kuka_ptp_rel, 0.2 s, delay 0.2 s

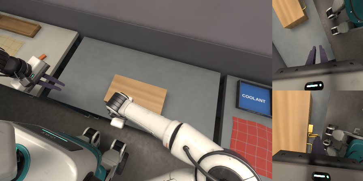R joints -46 142 50 133 -70 62 -15, 316 -161 75, 0 0 -100, -100 -6 0, 0. L joints 118 60 -91 136 -69 87 -25, 321 180 170, 14 -13 -98, -97 19 -17, 16. Torso joints 328. Base. Camera 241 -259 725, 33 15 -93, 38 -92 -1

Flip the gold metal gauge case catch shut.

R: PTP_REL {A1 0.16, A2 -0.64, A3 -0.41, A4 -0.11, A5 -0.11, A6 0.22, A7 -0.72}
